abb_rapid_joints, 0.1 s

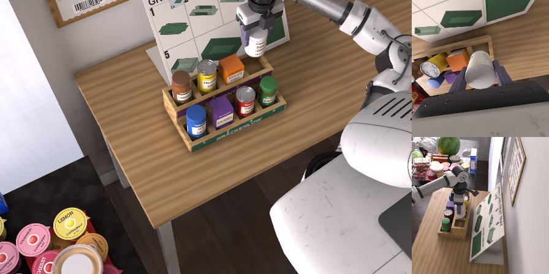R joints 71 107 -76 97 -71 102 36, 704 -168 1038, 0 0 -100, -12 -99 0, 55. Torso joints 586. Base. Camera 71 437 2067, 39 -27 -88, -57 -82 0
MoveAbsJ [71.2,106.7,-75.6,96.9,-71.3,101.5,36.5], vmax, fine, tool0;
g_MoveTo 55.2;
Set_torso [586.1];
Set_base [0.0,0.0,0.0];

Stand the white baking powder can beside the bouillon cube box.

MoveAbsJ [71.8,105.0,-77.3,98.2,-73.2,99.8,36.2], vmax, fine, tool0;
g_MoveTo 50.3;
Set_base [-0.1,0.0,0.0];
